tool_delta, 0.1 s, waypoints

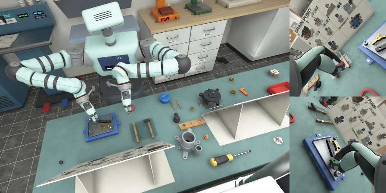R -328 690 484, 0 100 -4, 54 -3 -84, 13, tips 12 24 104, 17 48 105, 4 51 105. L -138 636 488, 0 100 0, -25 0 97, 3, tips 15 -28 104, 15 -49 105, 5 -38 53. Base. Camera 738, -6 74 67, 100 8 0

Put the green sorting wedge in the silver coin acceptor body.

R500501502500500504487t501515496i500492497m500493497 L501500500500500500497t501486495i501515494m500500500 B500500500
